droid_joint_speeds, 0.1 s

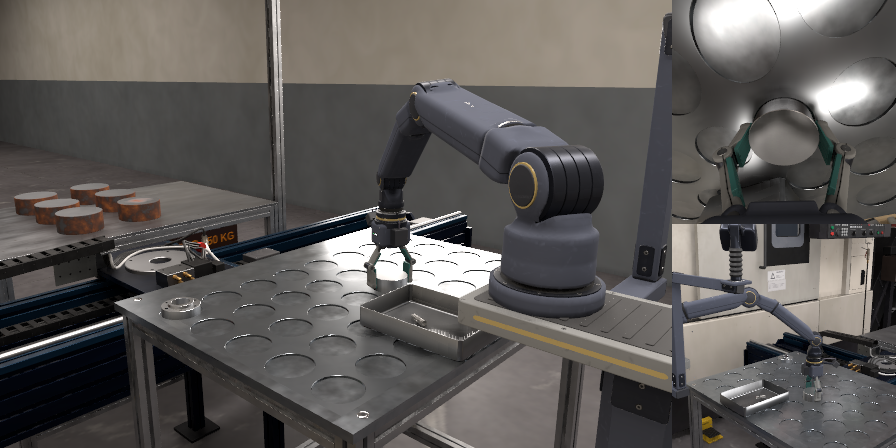R joints 29 72 -7 57 8 52 -14, 586 -300 13, 0 0 -100, -38 -93 0, 75. Camera -172 654 456, 67 -70 -25, -72 -69 -1

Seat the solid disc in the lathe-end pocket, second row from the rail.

[0.00, -0.07, 0.00, 0.04, 0.00, 0.03, 0.00, 0.31]
